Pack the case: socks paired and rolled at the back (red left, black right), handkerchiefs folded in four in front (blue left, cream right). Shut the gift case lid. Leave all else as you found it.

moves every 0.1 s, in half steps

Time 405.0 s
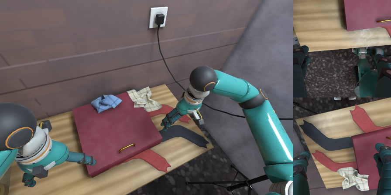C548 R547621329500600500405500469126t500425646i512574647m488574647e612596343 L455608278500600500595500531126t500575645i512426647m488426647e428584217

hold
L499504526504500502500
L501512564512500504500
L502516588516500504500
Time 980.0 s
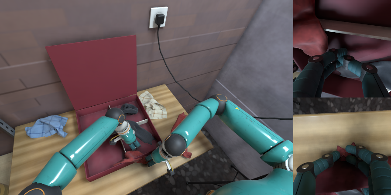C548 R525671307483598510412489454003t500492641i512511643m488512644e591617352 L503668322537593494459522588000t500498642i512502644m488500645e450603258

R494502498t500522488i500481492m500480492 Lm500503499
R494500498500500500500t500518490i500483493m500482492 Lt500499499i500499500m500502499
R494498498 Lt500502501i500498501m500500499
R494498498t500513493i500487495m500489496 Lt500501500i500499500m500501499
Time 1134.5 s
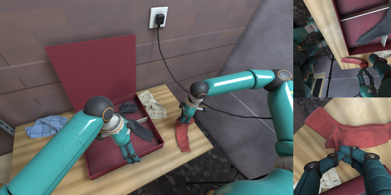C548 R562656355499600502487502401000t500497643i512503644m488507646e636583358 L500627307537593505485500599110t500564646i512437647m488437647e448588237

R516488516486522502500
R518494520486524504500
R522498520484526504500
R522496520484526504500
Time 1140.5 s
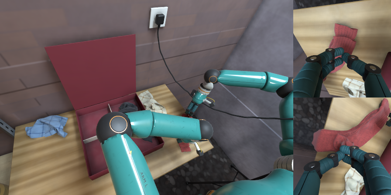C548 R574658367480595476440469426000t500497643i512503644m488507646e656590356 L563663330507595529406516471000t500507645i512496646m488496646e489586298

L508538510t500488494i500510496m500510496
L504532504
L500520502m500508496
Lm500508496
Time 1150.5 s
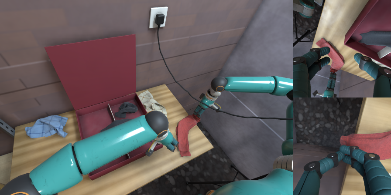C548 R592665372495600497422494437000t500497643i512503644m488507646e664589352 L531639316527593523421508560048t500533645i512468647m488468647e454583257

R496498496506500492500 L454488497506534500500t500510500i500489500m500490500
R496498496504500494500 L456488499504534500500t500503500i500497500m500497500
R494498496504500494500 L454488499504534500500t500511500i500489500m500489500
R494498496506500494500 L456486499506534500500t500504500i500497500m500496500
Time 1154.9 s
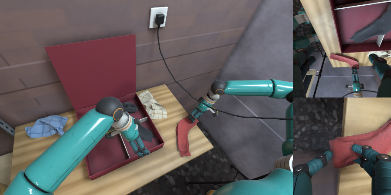C548 R586671367481597488419477445037t500472646i512527647m488526647e666593352 L507631314539591511472501596109t500564646i512437647m488437646e449588243

R502508500484500522500
R500508500483500524500
R502508502486500522500
R502504502492500514500
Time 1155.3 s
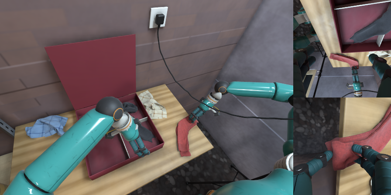C548 R586672367464590476425456450038t500472646i512527647m488527647e671596350 L507631314539591511472501596109t500564646i512437647m488437646e449588243

hold
hold
hold
R506502504502500496500t500496500i500504500m500504500
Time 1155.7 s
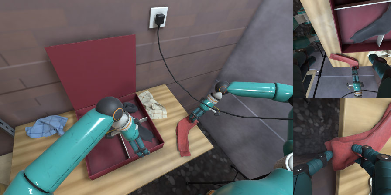C548 R586672367463590476426456450038t500472646i512527647m488527647e672597350 L507631314539591511472501596109t500564646i512437647m488437646e449588243

R512506508
R510510506496500506500t500491500i500509500m500509500
R506512502488500520500t500497500i500503500m500503500
R502512502481500526500t500493500i500507500m500507500
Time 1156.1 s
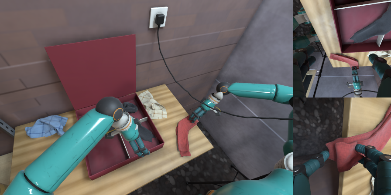C548 R588674368456585471430447452051t500465646i512534647m488534647e674598349 L507631314539591511472501596109t500564646i512437647m488437646e449588243

R500512502481500528500t500499500i500501500m500501500
R496510498483500526500e502516500
R494506496485500524500t500505500i500495500m500495500
R492502496485500524500t500503500i500498500m500498500
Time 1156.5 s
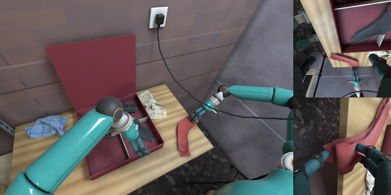C548 R587676368443573462440431459053t500465646i512534647m488534647e675602349 L507632314539591511472501596109t500564646i512437647m488437646e449588243

R492500496486500520500t500507499i500495499m500495499
R492494494496500504500t500505500i500495500m500495500
R492486494508500488500t500509500i500491500m500491500
R494484494514500478500t500501500i500499500m500499500
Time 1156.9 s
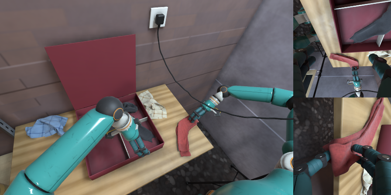C548 R585674367441571461441430460037t500473645i512527647m488527647e675603349 L507631314539591511472501596109t500564646i512437647m488437646e449588243

R496486494517500474500t500505499i500496499m500496499 L500500500
R496488496519500472500t500505500i500495500m500495500
R494488498519500472500t500509500i500489500m500491500
R494490496519500472500t500503501i500496501m500496501
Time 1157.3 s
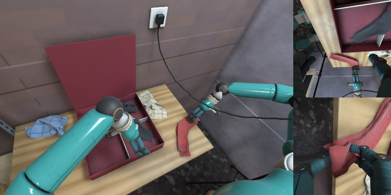C548 R584672366457586472429449452025t500479645i512520646m488521647e673598350 L507631315539591511472501596109t500564646i512437647m488437646e449588243

R494492494519500472500t500504499i500498499m500497499e474474509
R492492496521500470500t500508497i500496498m500494498
R494492496519500472500t500510497i500494498m500493498
R496494498510500484500
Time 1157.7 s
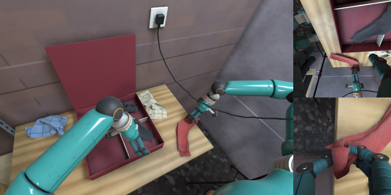C548 R584670365475596484421471446012t500487643i512516645m488515645e667593352 L507631314539591511472501596109t500564646i512437647m488437646e449588243

R500500500504500494500i500496500
Rt500503500i500497500m500497500
R500500500t500503500i500497500m500497500
Ri500497500m500497500
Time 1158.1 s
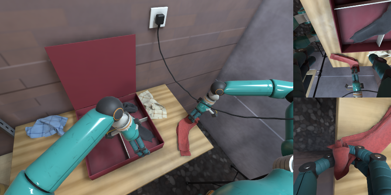C548 R584670366477596485420472446005t500490643i512513645m488512645e666593352 L507631315539591511472501596109t500564646i512437647m488437646e449588243

Rt500503499i500497499m500497499
Rt500503499i500497499m500497499
Ri500497499m500497499
R498498500
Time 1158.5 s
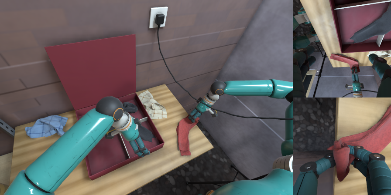C548 R584670365477596485420472446002t500492643i512511645m488511645e666593352 L507631315539591511472501596109t500564646i512437647m488437646e449588243

Rt500495503i500504502m500503502
R500500500t500499501i500501501m500501501
Rt500503499i500498499m500498499
Rt500497501i500500501m500501501
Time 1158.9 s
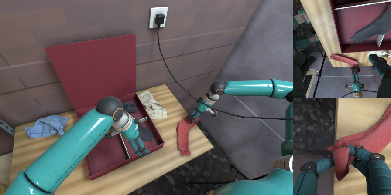C548 R584670365477596485420472446004t500491644i512512645m488511645e666593352 L507631315539591511472501596109t500564646i512437647m488437646e449588243

Rm500501501
Rt500494502
Rt500498501
Rt500499501
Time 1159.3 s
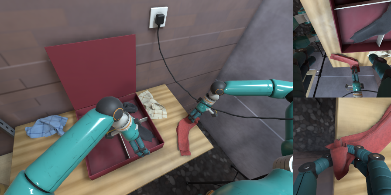C548 R584670365477596485420472446010t500486646i512513647m488513647e666593352 L507631315539591511472501596109t500564646i512437647m488437646e449588243

hold
R498500500500500498500t500504500i500496500m500496500
R494498496506500490500t500506500i500495500m500495500
R490494494510500484500i500495500m500495500
R492496496508500488500t500506500i500494500m500495500
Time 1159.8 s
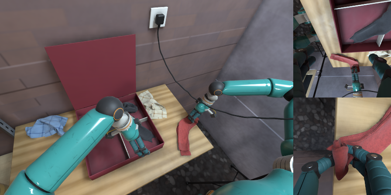C548 R583669365483598489419479445003t500490646i512510647m488510647e662591354 L507631315539591511472501596109t500564646i512437647m488437646e449588243

Rt500506500i500494500m500494500
Rt500507499i500493499m500493499
R500498498500500498500t500502499i500491499m500492499
R498494496506500488500t500507497i500494498m500495498
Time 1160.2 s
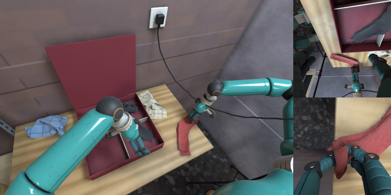C548 R582669365485598491418483445001t500490648i512508649m488508648e661591354 L507631315539591511472501596109t500564646i512437647m488437646e449588243

R494490496514500478500t500511495i500492496m500493496
R494488498519500474500t500515494i500490495m500491496
R496488498519500474500t500516494i500489495m500490496
R496490498517500474500t500515494e446478509
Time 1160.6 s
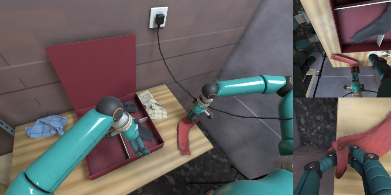C548 R582667364503600502417504444000t500491647i512507648m488507648e652588356 L507631315539591511472501596109t500564646i512437647m488437646e449588243

R494492496517500476500e444478507
R494492496517500476500
R496494496517500476500
R494492496517500476500
